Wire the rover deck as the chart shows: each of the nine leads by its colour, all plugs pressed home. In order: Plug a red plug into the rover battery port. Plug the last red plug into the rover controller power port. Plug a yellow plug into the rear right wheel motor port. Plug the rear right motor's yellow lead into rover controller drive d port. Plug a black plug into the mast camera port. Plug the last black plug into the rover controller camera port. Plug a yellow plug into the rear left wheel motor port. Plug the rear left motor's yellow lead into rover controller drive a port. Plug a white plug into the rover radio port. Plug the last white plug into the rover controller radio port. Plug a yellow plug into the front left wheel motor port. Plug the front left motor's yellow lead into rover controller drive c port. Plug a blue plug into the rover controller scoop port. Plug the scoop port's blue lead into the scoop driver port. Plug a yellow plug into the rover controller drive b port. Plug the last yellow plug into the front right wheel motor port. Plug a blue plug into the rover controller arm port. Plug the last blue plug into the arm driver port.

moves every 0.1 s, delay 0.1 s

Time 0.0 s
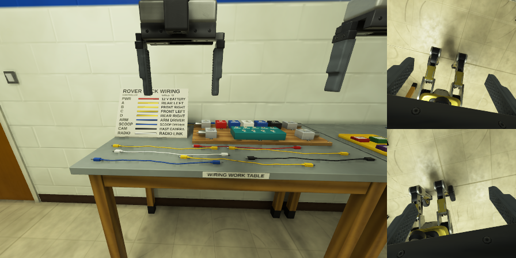C518 R572504312500600500600500497110e593481250 L494506318500600500600500497110e446478272 E501518

hold
R500498500 L500498500
R500494500e500494500 L500494500e500494500
R500489500e501488500 L500489500e499488500
R500484500e501482500 L500484500e499482500
R500479500e500479500 L500479500e500480500
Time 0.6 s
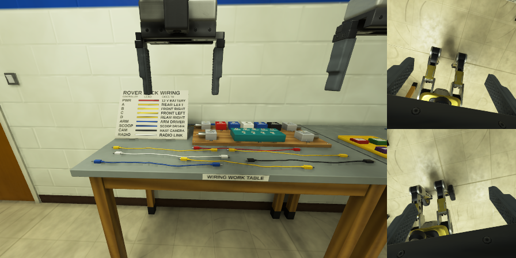C518 R572504312500600500600500497110e593482250 L494506318500600500600500497110e446479272 E501518

R500474500e498477501 L500474500e502479500
R500473500e497477501 L500473500e503479500
R500477500e499478500 L500477500e502479500
R500480500e500479500 L500480500e500479500
R500480500e500480500 L500479500e500479500
